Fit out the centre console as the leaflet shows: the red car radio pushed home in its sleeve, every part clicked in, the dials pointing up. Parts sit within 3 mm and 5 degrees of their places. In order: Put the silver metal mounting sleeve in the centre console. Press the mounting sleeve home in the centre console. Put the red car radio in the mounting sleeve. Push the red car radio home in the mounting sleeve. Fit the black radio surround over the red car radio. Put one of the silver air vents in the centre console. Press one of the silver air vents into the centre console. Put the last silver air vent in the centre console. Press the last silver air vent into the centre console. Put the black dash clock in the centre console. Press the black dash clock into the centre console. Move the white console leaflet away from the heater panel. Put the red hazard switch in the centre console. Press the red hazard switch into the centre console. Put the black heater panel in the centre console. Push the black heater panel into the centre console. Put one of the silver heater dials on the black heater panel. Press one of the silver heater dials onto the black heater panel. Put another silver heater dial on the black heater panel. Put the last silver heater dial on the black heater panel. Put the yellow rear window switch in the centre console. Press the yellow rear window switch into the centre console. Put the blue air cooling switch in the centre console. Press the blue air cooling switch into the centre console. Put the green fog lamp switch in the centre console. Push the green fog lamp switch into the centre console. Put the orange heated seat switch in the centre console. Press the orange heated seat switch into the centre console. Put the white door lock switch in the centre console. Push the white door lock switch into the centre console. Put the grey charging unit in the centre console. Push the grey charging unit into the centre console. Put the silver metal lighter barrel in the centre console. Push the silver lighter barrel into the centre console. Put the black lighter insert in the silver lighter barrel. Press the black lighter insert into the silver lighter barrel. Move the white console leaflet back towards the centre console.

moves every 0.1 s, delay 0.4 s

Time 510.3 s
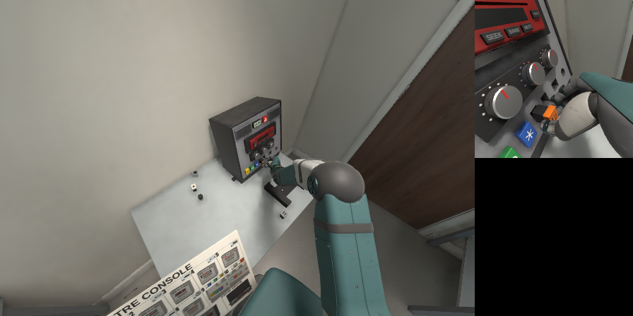C547 R534673397445566551569502572018t515531624i521563625m503564624e546570294 E542548

hold
R498501499500500500500
R498502500
R499502500499499499500
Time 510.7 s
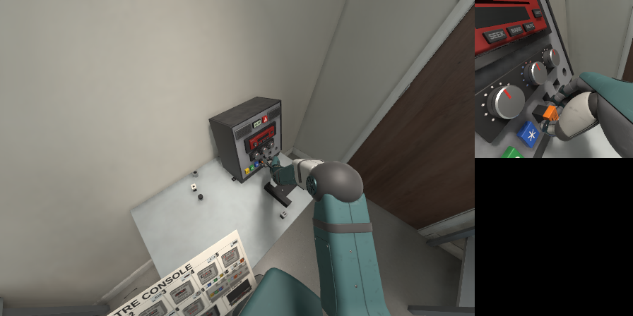C547 R533674397445566551569502572018t515531624i521563625m503564624e546571295 E542548

R499502500498499498500
R498501501497499498500
R498501502497499499500
R498501502497499498500
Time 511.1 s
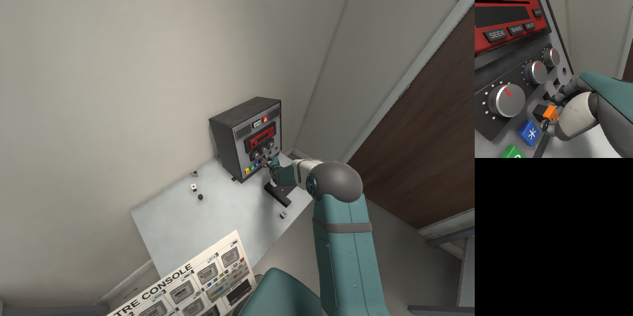C547 R532674397444566551569502573018t515531624i521563625m503564624e545571295 E542548

R498501502497498498500
R497500503496498498500
R497500503496498498500
R497500503497498498500t500518494i499488496m501493497
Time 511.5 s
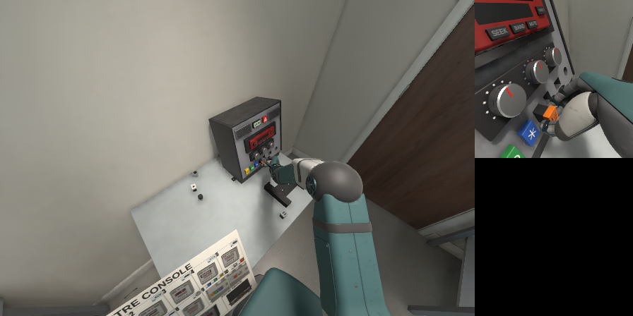C547 R532674398445569548568503573018t515531624i521563625m503564624e545571295 E542548

R497500503497498498500
R497500504497498498500
R498499504497498498500
R498499503497498498500
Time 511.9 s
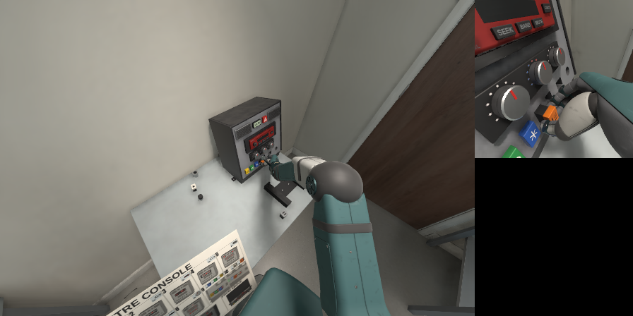C547 R532674398446572543566504575018t515531624i521563625m503564624e545570294 E542548

hold
R498500502
hold
hold
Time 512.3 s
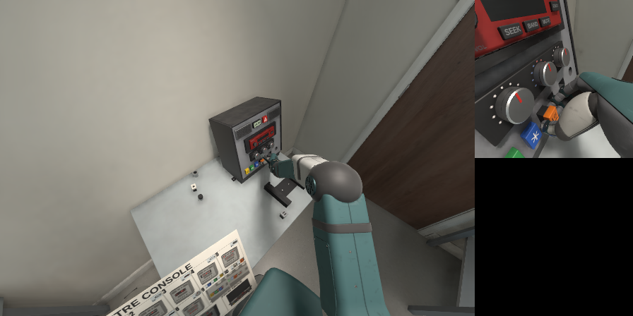C547 R531674399447576539564506576018t514531624i521563625m504564624e545571295 E542548

Rt501510498i500495499m500496499
Rt500501500i500500501m500499500
Rt500498500i500502500m500502500
Rt500497500i500505500m500505500
Rt500494500i500508500m500508500
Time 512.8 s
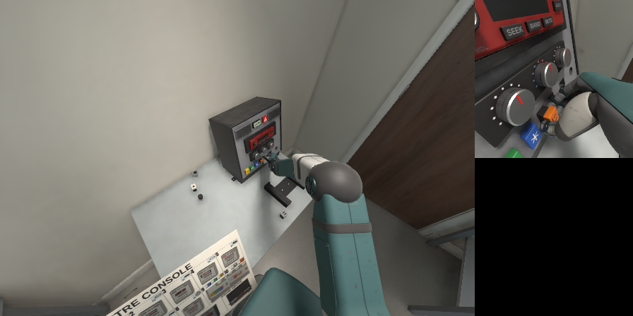C547 R531673400448577537564506577018t514530624i521562625m504564624e545570295 E542548

Rt501492500i501510501m500505501
Rt502491500i501511501
Rt502490501i501511502
Rt502490501i501511502
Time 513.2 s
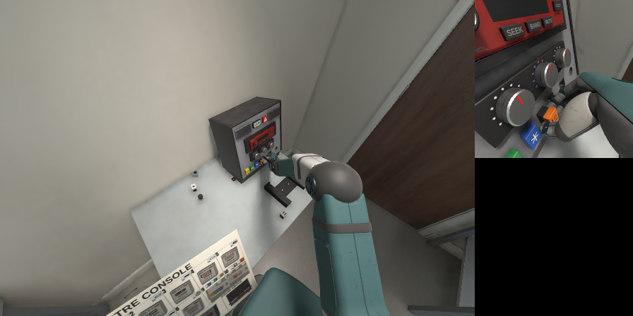C547 R531673400448577537564506577022t514528624i520563624m504566624e545570295 E542548

R497500502t502489501i501510502
R499499499500500500500t502489501i502510501m500501500
R504498493t502489501i502510501
R508497488500501499500t502491502i501506501
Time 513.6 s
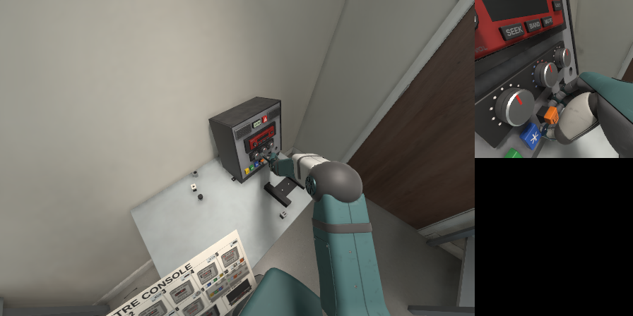C547 R531673400448577537564506577029t514526623i520568624m504571625e545570295 E542548

R512494485t500502501i499496500
R510495488500501499500t499506500i499493500
hold
hold
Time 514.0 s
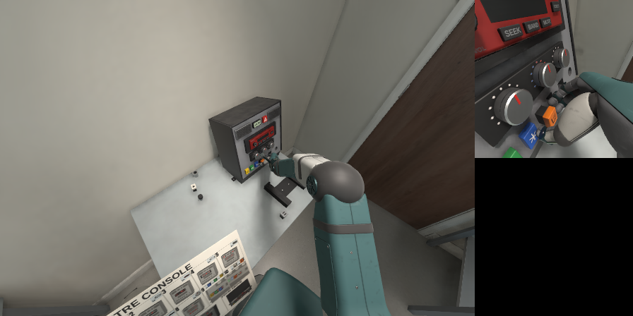C547 R533673398448577537564506577042t516517624i522578626m504572625e546569294 E542548

hold
Rt500501500
R500500499t500504500i500493500m500495500
R500501497t500504500
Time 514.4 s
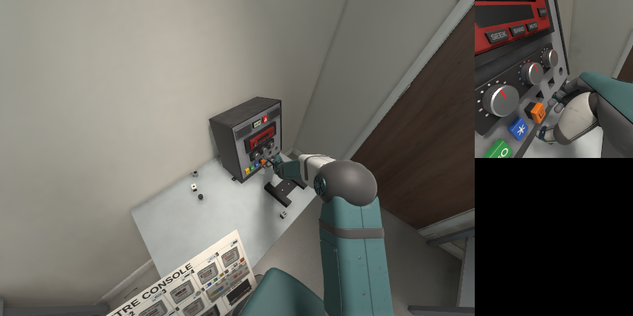C547 R536671394450577538565505576038t515520625i521573626m504572625e547566291 E542548

R500501495t500505500i500493500m500495500
R499501495t500505500i500493500m500495500
R498501497t500505500i500493500m500495500
R497502501500500500500t500505500i500493499m500495500
R496502503t500505500i500495499m500495500
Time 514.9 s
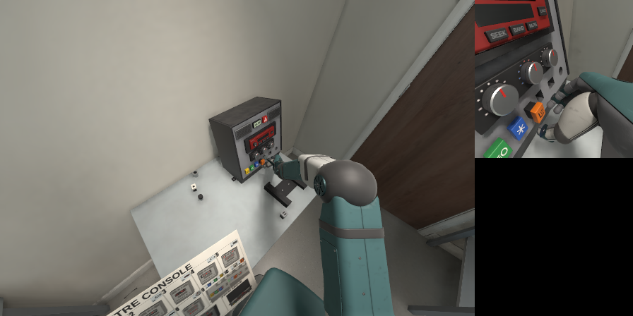C547 R536672393450578538565505576029t515523624i521567626m504569625e547566291 E542548

R495502505500500500500t500505500m500495500
R495502506500500500500t500505500m500495500
R495502506500500500500t499505500
R495502505500500501500t500505498i500497499m500498499
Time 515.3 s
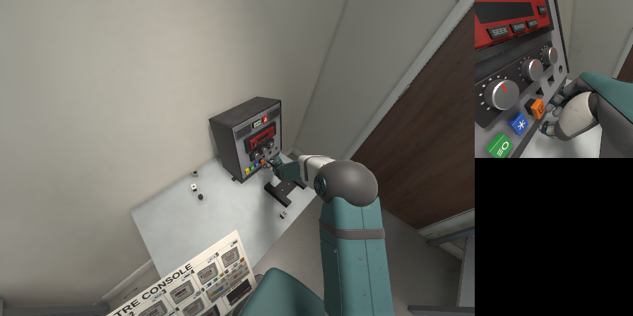C547 R535672392449577538565505576017t516529625i521559626m504563625e547566291 E542548

R496501505t501511496i499492498m500496498
R496501504t502515494i499490496m501495497
R497501504500499500500t499498502i500503501m500501501
R497501504t500499501i500501500m500501501
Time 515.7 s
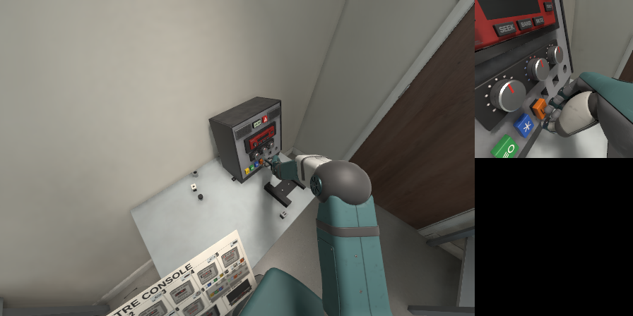C547 R533673395449577537564506577007t515535625i521556625m504557625e546567292 E542548

R496502504t501505498i500497499m500499500
Rt500498501i501506503m500501501
Rt500497501i501507503m500502501
Ri501509503
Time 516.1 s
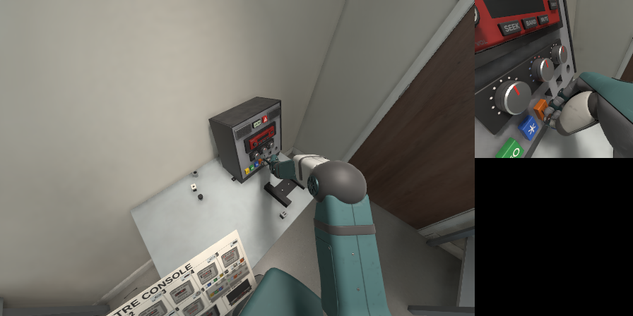C547 R532674396448577537564506577000t515542622i520552624m504553623e545569293 E542548

R495502503i502510503
Ri502511503
R498500500t500488500i502525503m500512500
R504498494500500499500t500479500i502533501m500515499
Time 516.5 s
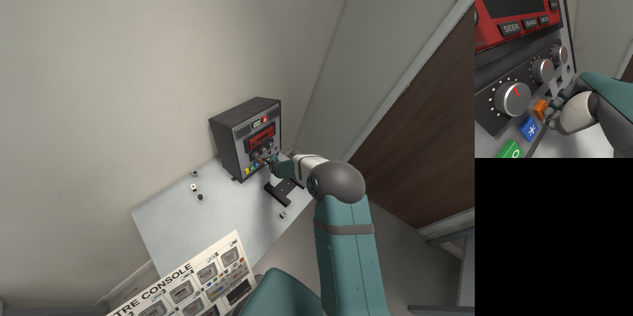C547 R531674397448577537564506577000t515538624i520551624m504555625e545569294 E542548

R507497487499500498500i502536501m500516500
R504499479498498497500i501530497m500512500
R495502472497495495500i499502500
R486506467495492494500i498490501m500503500
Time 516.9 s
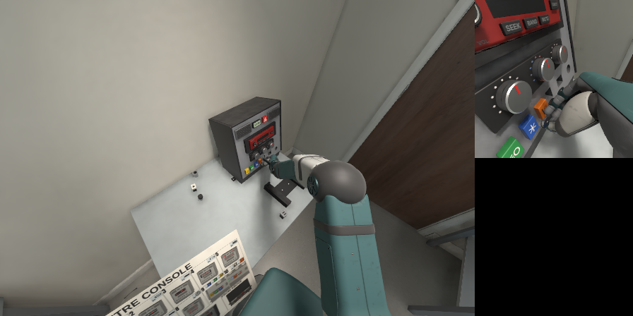C547 R532674396448577537564506577013t515532624i521558624m504562625e545569293 E542548

R477509462493488492500i499486502
R469509457493485491500
R464507455493484491500
R460506456494482491500
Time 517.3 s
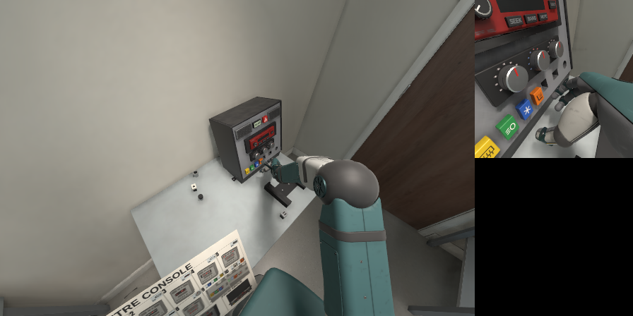C547 R532674386451581532560505580051t515517624i522588624m504577625e545564290 E542548

R456505460496481492500
R452504464498481493500
R448502470499481493500
R445500477499481494500
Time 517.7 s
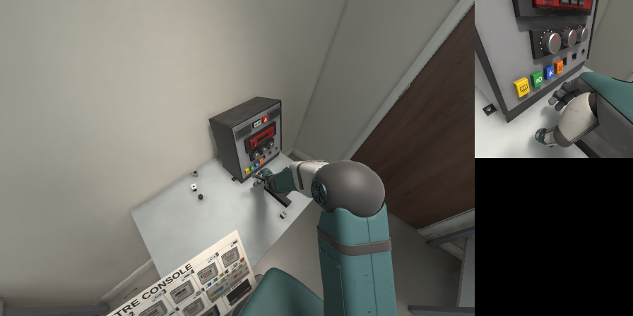C547 R520678367457589514543506590046t515516624i521578626m504577625e541558284 E542548

R442499485500481495500
R440498493500482495500
R438495501499484496500
R437491506498484495500
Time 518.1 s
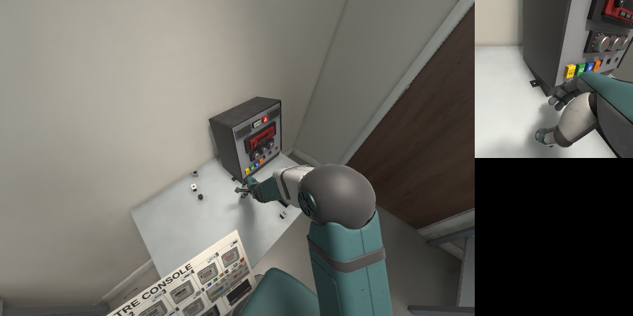C547 R501679353465594501517505598046t515516624i521577626m504577625e532555279 E542548

R438490510497484493500
R438489515495484492500
R440491519494484490500
R443493523494483489500
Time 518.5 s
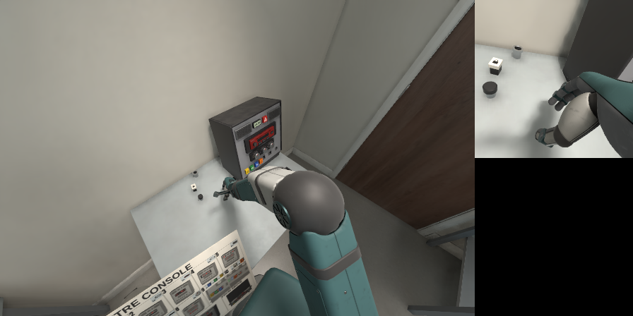C547 R477678351473596492492506600046t515516624i521577626m504577625e522557278 E542548

R452497523496484490500
R462501520498487493500
R472505516500491496500
R480508512501494498500
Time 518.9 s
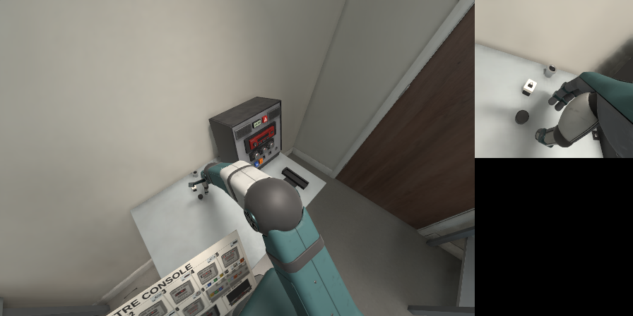C547 R452674357490597480469516594046t515516624i521577626m504577625e511566281 E542548

R487509510502496500500
R492507507
R495505505502499501500
R497503504
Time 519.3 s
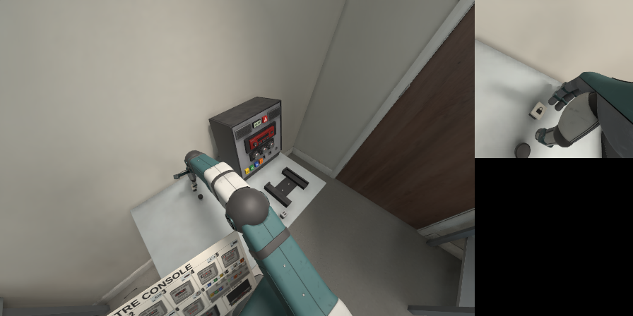C547 R438675365504597476456523586046t515516624i521577626m504577625e502585287 E542548

R498503503
R499501501
hold
hold
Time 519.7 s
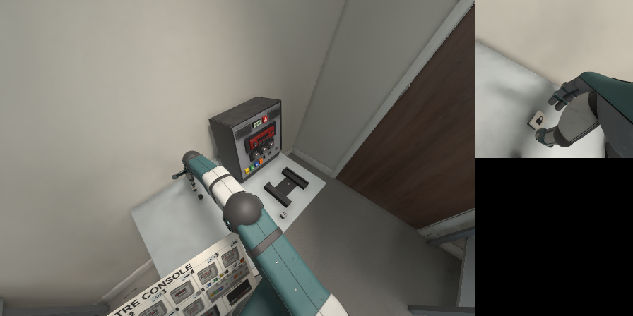C547 R435678368504597478453521585046t515516624i521577626m504577625e499593289 E542548

hold
R500505499
R499510498
R499513497501499500500
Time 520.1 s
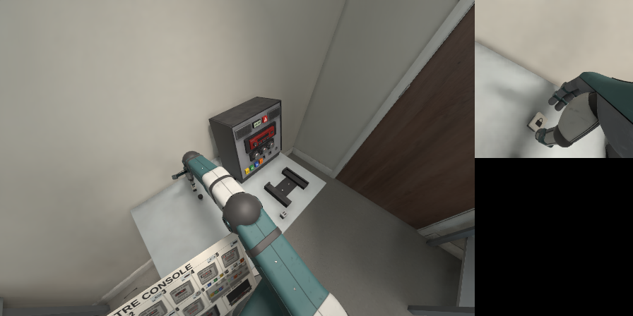C547 R434679369504597478453521586046t515516624i521577626m504577625e499595289 E542548

R499513497
R500512497
R501512497
R501509498
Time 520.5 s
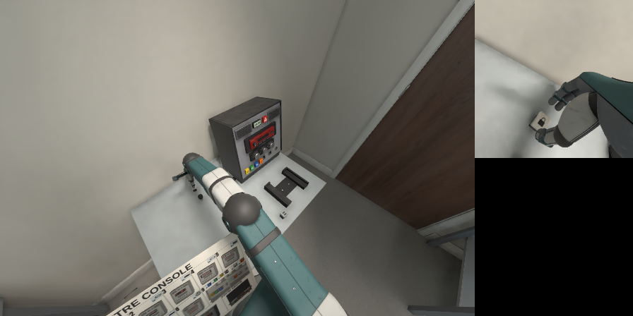C547 R434682368504598478453521586046t515516624i521577626m504577625e499595289 E542548

R500506498
R500504499
R501503499
R501502500
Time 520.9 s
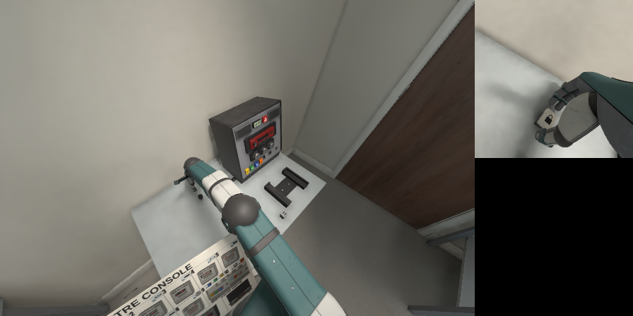C547 R434687367504598479452521585046t515516624i521577626m504577625e498597289 E542548

hold
R500501500
hold
hold
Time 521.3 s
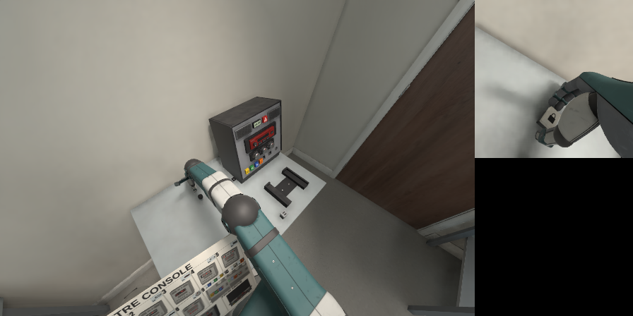C547 R434689367504598479452520585046t515516624i521577626m504577625e498598289 E542548

hold
Rt500511500i500487500m500488500
hold
Rt500511500i500488500m500488500
Rt500498500i500497499
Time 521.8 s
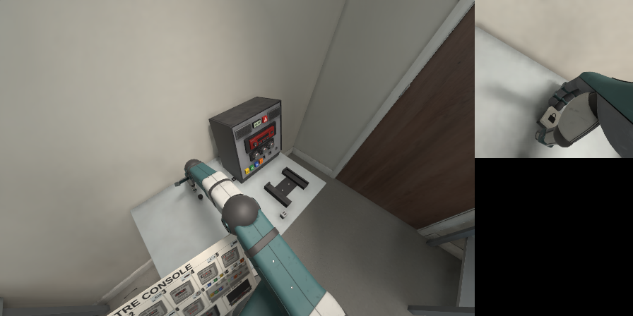C547 R434689367504598479452520585046t515516624i521577626m504577625e498598290 E542548

Rt501506498i499494498m500499499
Rt502516496i499490497m500498498
Rt502524493i499487496m500496497
Rt502521494
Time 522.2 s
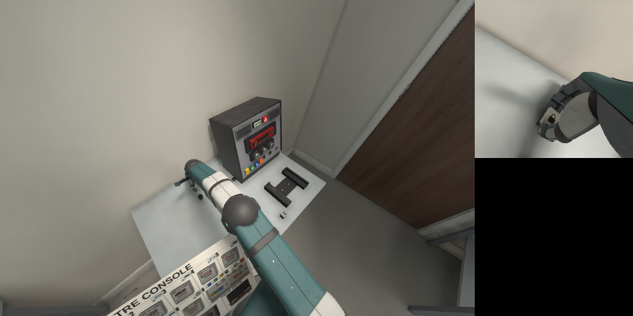C547 R434689367504598479452520585028t515524625i522567626m504566626e498598290 E542548

R500497500i500485496m500493498
R500492500i500485495
R501486500
R501480500
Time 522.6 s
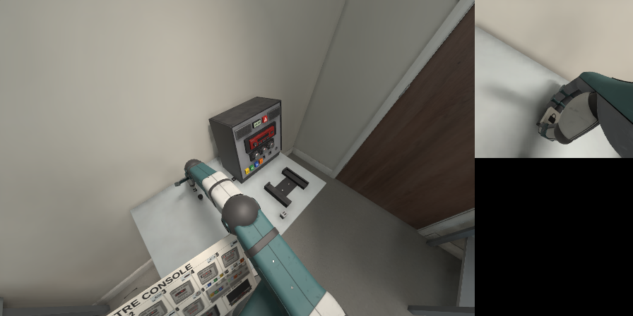C547 R434689367504598479452520585025t515526624i521566626m504566625e498598290 E542548

R501476500
R500473500
R500478500
R500488500
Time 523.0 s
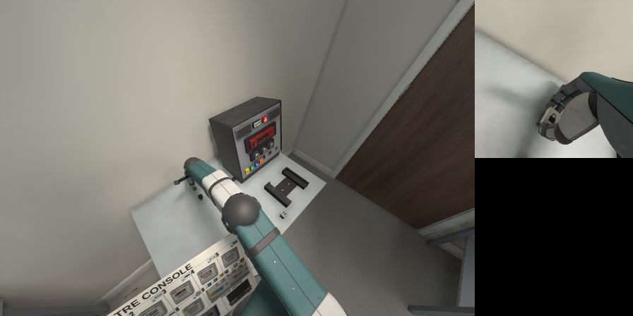C547 R434685367504598479452520585025t515525624i522565625m504566625e498596289 E542548

hold
hold
R521495492501500500500
R542489484503500499500
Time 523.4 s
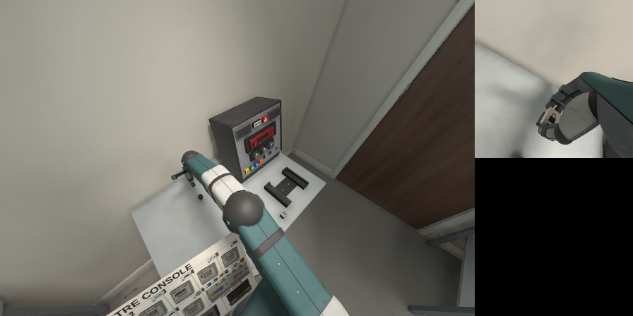C547 R434676367504598479452520585025t515525624i522565625m504566625e499590288 E542548

R555487481502501499500
R557491481500503498500
R557497481499505498500
R557500479498506498500
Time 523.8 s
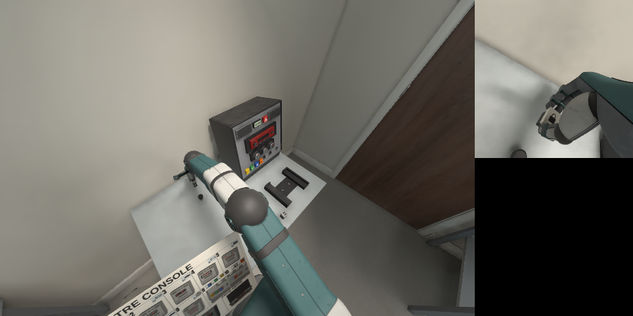C547 R440674365504598480452519585025t515525624i522565625m504566625e502586287 E542548

R558502478498507499500
R557503477499508500500
R556503475501508501500
R555503473503509502500
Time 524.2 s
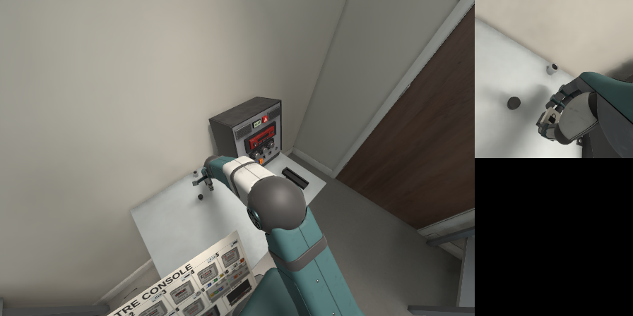C547 R463671357505598481457519588025t515525624i522565625m504566625e513565281 E542548

R554504473503509502500
R554505473503509501500
R555506474503510501500
R554507476502511501500
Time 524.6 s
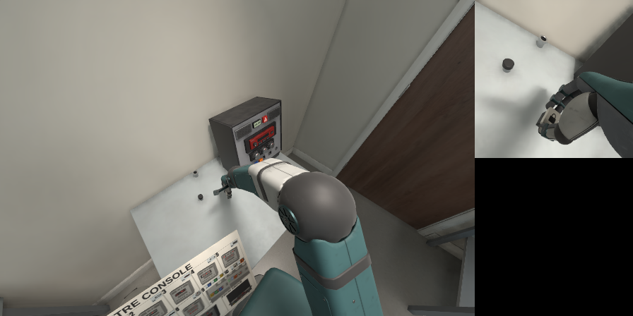C547 R486672346501598482467518593025t515525624i522565625m504566625e523554275 E542548

R550510478500511500500
R543513482499509500500
R529516488499506499500
R517517493499503499500
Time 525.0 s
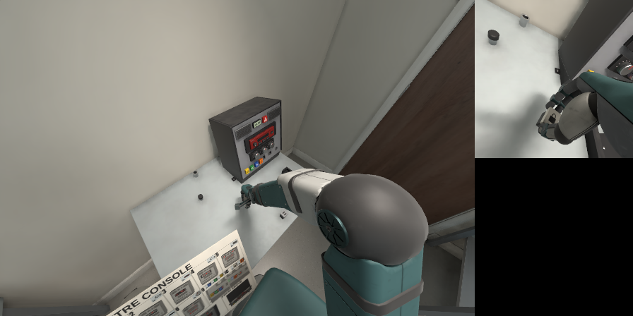C547 R508675335496599487480512597025t515525624i522565625m504566625e533546268 E542548

R507516497499502500500
R503515499
R502512499
R501510500
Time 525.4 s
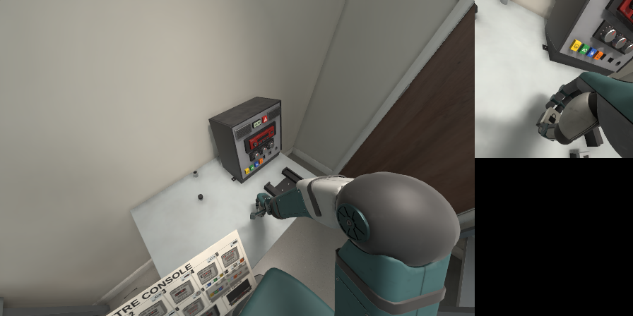C547 R523680328494599487492512599025t515525624i522565625m504566625e539545268 E542548

R501508500
R501507500
R501505499
hold
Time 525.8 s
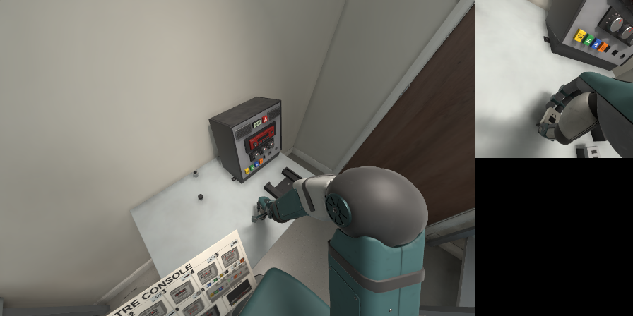C547 R524686327494599486493513599025t515525624i522565625m504566625e539549273 E542548

hold
hold
Rt501510498i499493498m500496499
Rt500501500i500499500m500499500
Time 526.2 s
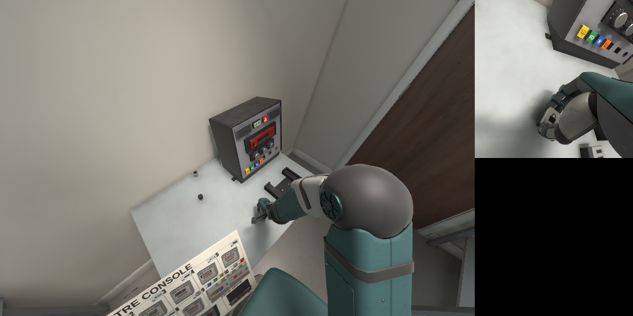C547 R524689327494599486493513599025t515525624i522565625m504566625e538551276 E542548

Rt500498500i500502500m500502500
Rt500496500i500504500m500504500
Rt500492500i500511500m500511500
Rt501492500
Rt501497500m500506500
Ri499502500
